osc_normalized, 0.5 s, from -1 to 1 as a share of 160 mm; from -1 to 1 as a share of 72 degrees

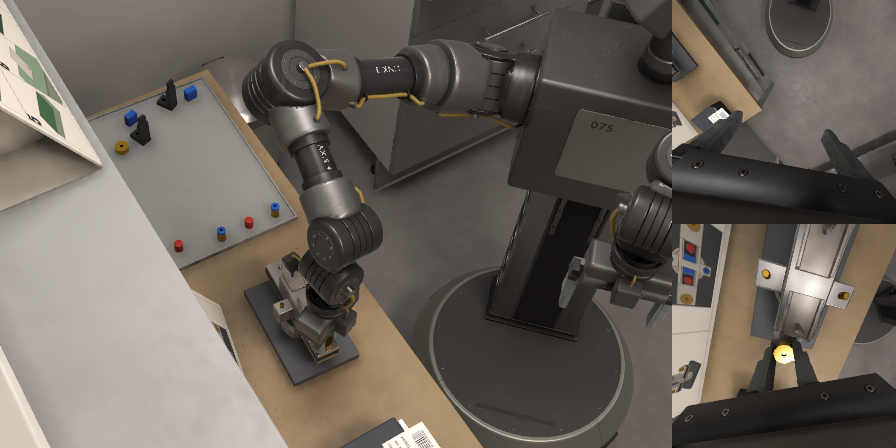R 481 -409 91, 0 -1 -100, -94 34 0, 24. L 457 -20 342, 0 0 -100, 0 100 0, 110. Base. Camera 1225 -267 1502, -56 -11 -82, -25 97 5

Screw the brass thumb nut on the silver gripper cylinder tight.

[0.003, -0.005, 0.000, 0.000, 0.000, -0.141, 0.78, 0.000, 0.000, 0.000, 0.000, 0.000, 0.000, -1.00, 0.000, 0.000, 0.000]
